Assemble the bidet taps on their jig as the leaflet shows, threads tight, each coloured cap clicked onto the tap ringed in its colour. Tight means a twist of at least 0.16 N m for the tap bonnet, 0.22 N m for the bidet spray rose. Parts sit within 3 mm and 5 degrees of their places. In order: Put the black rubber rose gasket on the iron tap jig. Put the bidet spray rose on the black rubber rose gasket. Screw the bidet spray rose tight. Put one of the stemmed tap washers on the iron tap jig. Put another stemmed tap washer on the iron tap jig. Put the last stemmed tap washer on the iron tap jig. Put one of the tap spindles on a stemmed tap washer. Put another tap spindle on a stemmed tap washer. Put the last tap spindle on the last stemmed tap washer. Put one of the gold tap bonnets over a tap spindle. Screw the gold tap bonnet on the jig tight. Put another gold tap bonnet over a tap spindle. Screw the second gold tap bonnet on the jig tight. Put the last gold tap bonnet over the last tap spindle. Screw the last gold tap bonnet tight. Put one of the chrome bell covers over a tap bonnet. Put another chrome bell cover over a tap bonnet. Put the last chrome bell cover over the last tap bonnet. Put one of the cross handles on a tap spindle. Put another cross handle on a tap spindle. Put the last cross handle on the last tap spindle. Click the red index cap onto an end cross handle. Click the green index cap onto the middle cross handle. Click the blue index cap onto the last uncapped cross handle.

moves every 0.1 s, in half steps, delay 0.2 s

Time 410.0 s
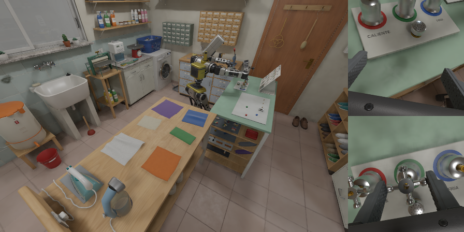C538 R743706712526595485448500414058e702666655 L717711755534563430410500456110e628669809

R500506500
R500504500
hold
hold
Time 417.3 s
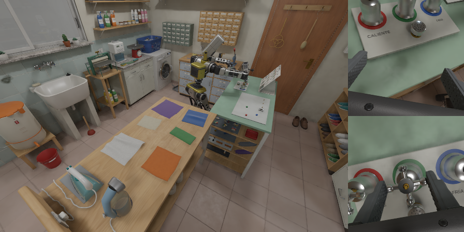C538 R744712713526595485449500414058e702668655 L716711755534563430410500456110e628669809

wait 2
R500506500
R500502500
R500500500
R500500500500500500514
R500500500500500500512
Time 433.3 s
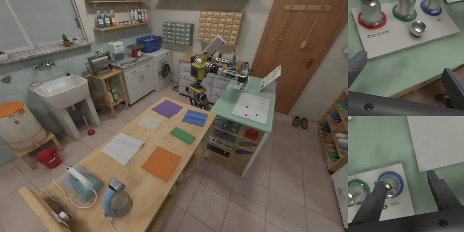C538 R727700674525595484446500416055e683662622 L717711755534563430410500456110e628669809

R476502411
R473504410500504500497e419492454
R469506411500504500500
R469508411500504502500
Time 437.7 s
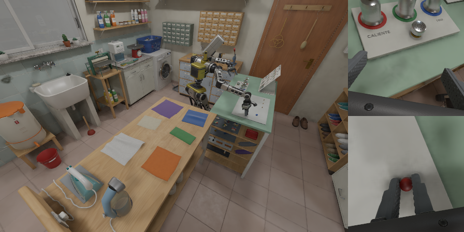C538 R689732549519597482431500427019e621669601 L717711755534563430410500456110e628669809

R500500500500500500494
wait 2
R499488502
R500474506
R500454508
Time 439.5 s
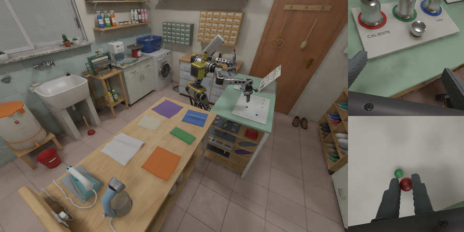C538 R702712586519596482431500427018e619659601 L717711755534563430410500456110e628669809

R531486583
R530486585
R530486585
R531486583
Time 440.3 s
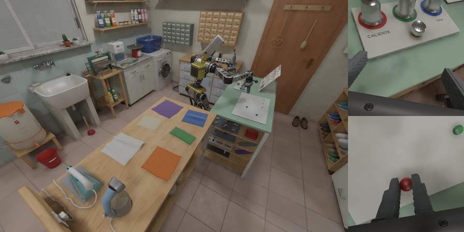C538 R716706626519597482431500427018e645658601 L717712755534563430410500456110e628670809

R531484585
R533484584
R535486584
R533488584
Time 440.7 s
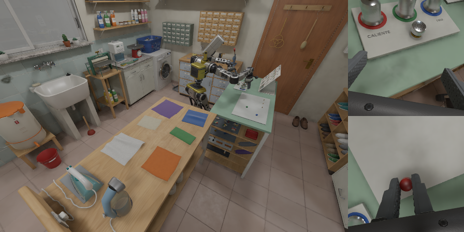C538 R723702644519597482431500427018e662659607 L717711755534563430410500456110e628669809

R533488584
R533488584
R531490585
R530494585e563504563
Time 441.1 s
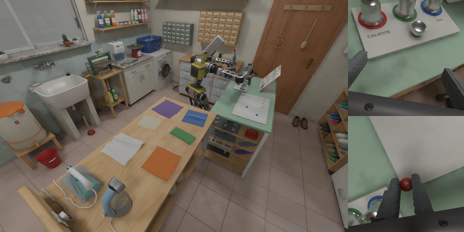C538 R730699661519597482431500427018e676661615 L717711755534563430410500456110e628669809

R528496588e558500568
R528498588e555502573
R528502588e547502575
R528502588
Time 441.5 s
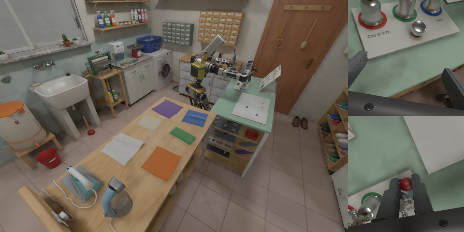C538 R737698680518597482431500427018e690662630 L717711755534563430410500456110e628669809

R530502587
R534502586
R534502586
R531500585
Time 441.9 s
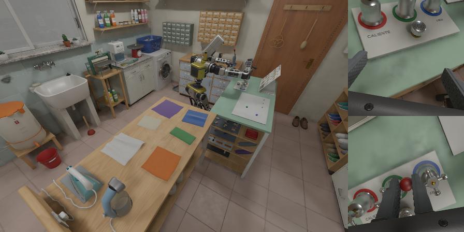C538 R744698701518597482431499427018e701662652 L717711755534563430410500456110e628669809

R531500585
R531498583
R527500576
R523506560
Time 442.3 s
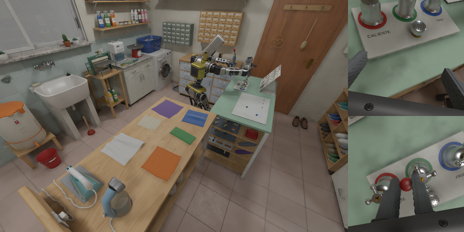C538 R750698718518597482431499427018e705661667 L717711755534563430410500456110e628669809

R519512543
R512520524
R504526509
R500528502
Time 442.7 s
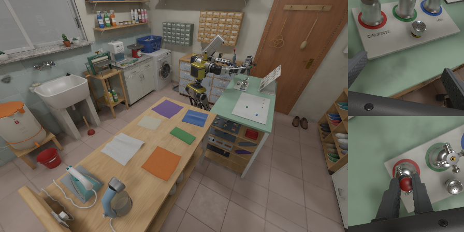C538 R756700732519597482431500427018e704660685 L717711755534563430410500456110e628669809

R500522500
R498514500
hold
hold
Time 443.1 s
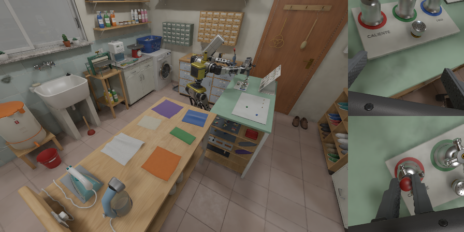C538 R756705733519597482431500427018e704663684 L717711755534563430410500456110e628669809

hold
R501500498
R501502498
R500504500
R500506500
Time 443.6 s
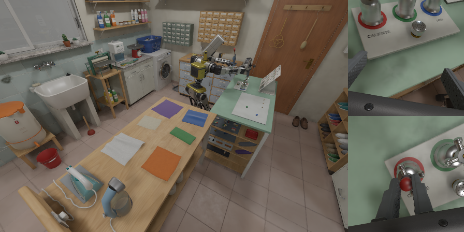C538 R756706733519597482431500427018e704663684 L717711755534563430410500456110e628669809

R500506500
hold
R500502500
R500502500
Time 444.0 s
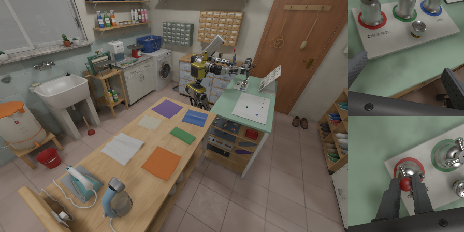C538 R756707733519597482431500427018e704663684 L717711755534563430410500456110e628669809

hold
hold
R500502498500500500492
R500504498
R498506500
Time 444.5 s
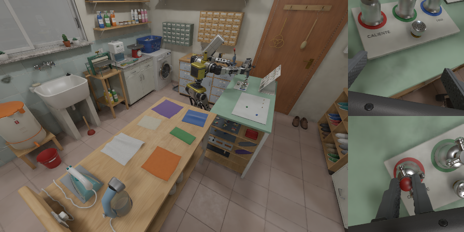C538 R756707733519597482431500427018e704664684 L717711755534563430410500456110e628669809

R498506500
R500504500
R501506498
R502508500
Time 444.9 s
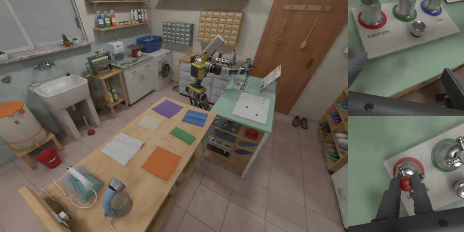C538 R755708733519597482432500427018e704664683 L717711755534563430410500456110e628669809

R501510498
hold
hold
R501510498
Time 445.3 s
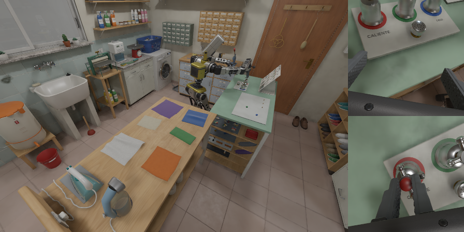C538 R756708733519597483432500427018e704664683 L716711755534563430410500456110e628669809

R501512498
hold
R500514498
hold
R501514498
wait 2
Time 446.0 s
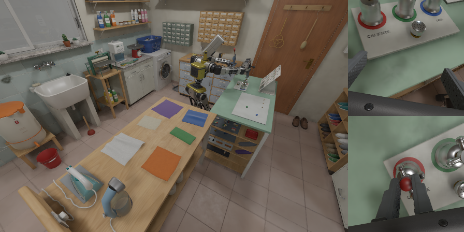C538 R755708733520596482432501427018e704664683 L716711755534563430410500456110e628669809

R500510498
R500508498
R501504498
R501502498
hold
R500498500
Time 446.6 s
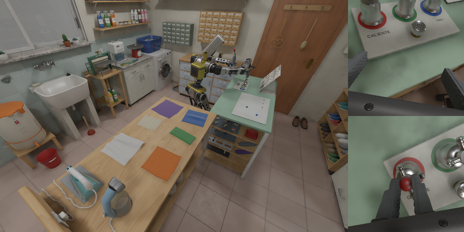C538 R756708733519597482432500427018e704664683 L717711755534563430410500456110e628669809

hold
hold
hold
hold
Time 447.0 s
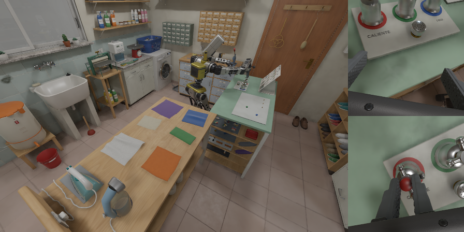C538 R756708733519597482431500427018e704664684 L717711755534563430410500456110e628669809

R500496498
hold
R500496500
R500496500
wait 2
R500498500
R500500500
R500502500
R500502500500500500515
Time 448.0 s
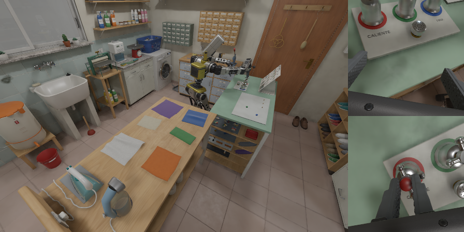C538 R756708732519597482431500427018e704664684 L717711755534563430410500456110e628669809

hold
hold
hold
hold
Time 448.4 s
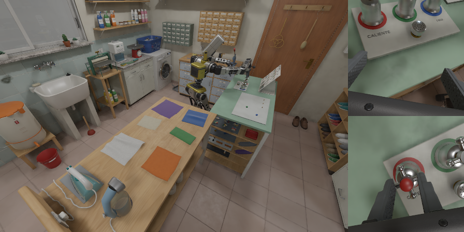C538 R756708732519597482431500427033e704664684 L717711755534563430410500456110e628669809

hold
R500488500
R500474498500500500503
R496458491
R490452476
R479466450500502500500
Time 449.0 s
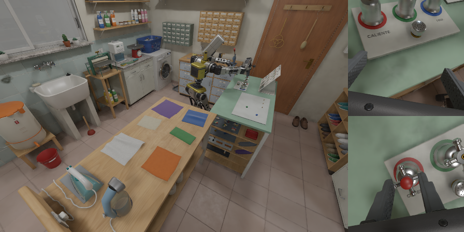C538 R755703732519597482431500427036e704662683 L717711755534563430410500456110e628669809

R471486427500504500500
R470498413500504500500e494492402 Le502500500
R471502410500504502500e488488402
R469502411499506502500
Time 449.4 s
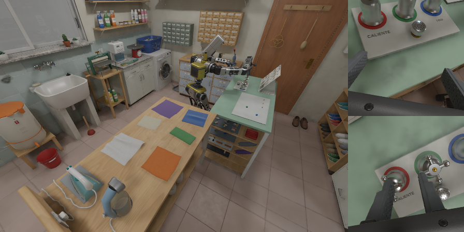C538 R750698717519596482430501429036e704660666 L717711755534563430410500456110e628669809

R468502413
R468502413500504500500
R468502411500504502500
R470500413500504502500
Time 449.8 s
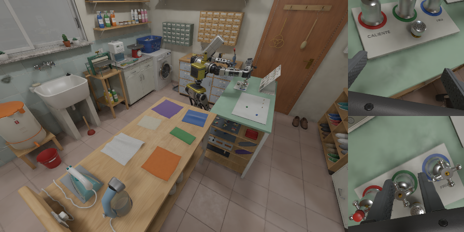C538 R743698698518596481428500431036e699661646 L717711755534563430410500456110e628670809

R470498413500504500500
R468500413498504500500
R467502416499504502500
R469504415500504502500
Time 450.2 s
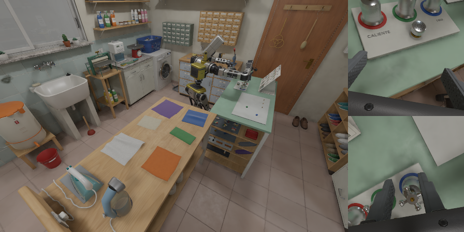C538 R736698679518597481426500433036e690661629 L717711755534563430410500456110e628670809

R470506413500506500500
R470512413
R470516415498504500500
R473516416500506502500
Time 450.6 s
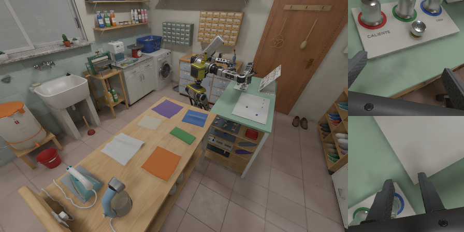C538 R729700660517597480424500435036e676661615 L717711755534563430410500456110e628670809

R473516416500506502500
R473514416500504500500
R473514418500504500500
R471514417500506500500
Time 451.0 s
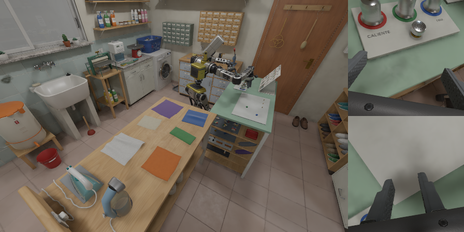C538 R723703641516597480421500438036e660660606 L717711755534563430410500456110e628670809

R469514415498506500500
R469512415498504500500
R471512418500504500500
R473514418500506500500
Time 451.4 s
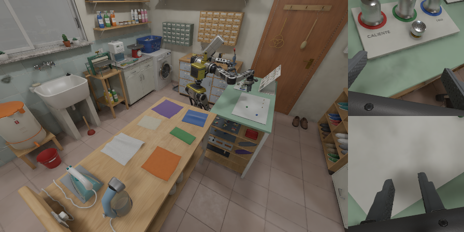C538 R716706623515597479419500441036e644658601 L717711755534563430410500456110e628670809

R472516414500506500500
R472516412500506500500e450506496
R470518415e452508498
R474530422500504500500e461506499
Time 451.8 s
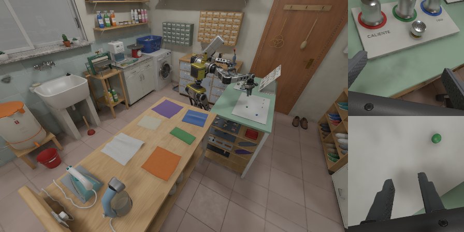C538 R710710604514597479417500445036e632658600 L717711755534563430410500456110e628669809

R479544431e473508500
R487552450e485512500
R494552467
R497540480
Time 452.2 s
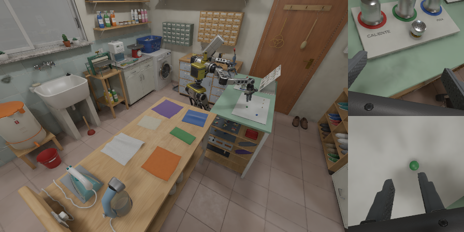C538 R706717590513597479416500446036e627659600 L717712755534563430410500456110e628669809

R499526488
hold
R500504500
hold
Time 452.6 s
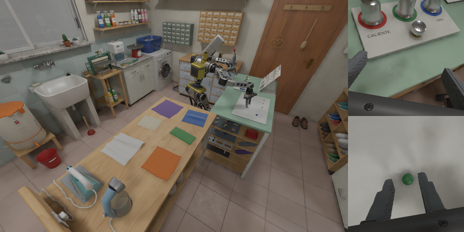C538 R705725586513597479416500446036e626661600 L717711755534563430410500456110e628669809

hold
R500508500500500498503
R500516500500500498494
R498522500500500500494
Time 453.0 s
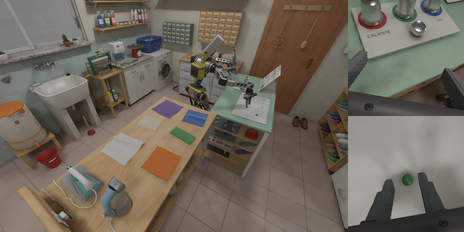C538 R705726586514597478416500446039e626661600 L717711755534563430410500456110e628669809

R499524502500500500494
R500522502500500500495
R500518500
R500510500
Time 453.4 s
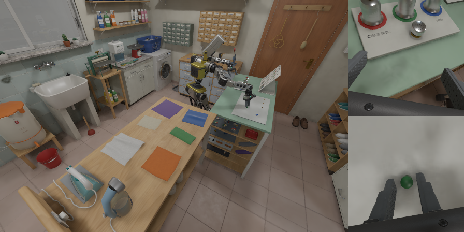C538 R705730586514597478416500446028e627662600 L717711755534563430410500456110e628669809

hold
hold
R500500500500500500494
hold
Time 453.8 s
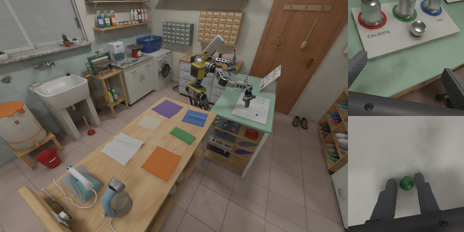C538 R705732587514597478416500446028e627662600 L717711755534563430410500456110e628669809

R498500500500500500494
hold
R500500498500500500494
hold
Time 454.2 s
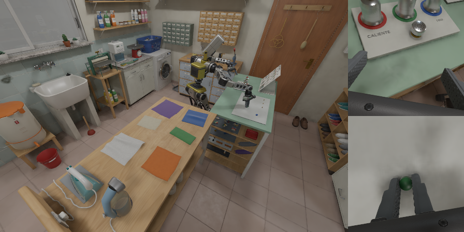C538 R705732587514597478416500446019e627662600 L717711755534563430410500456110e628669809

hold
hold
R500488502e500504500
R499474504e494500500
R496454509e492494500
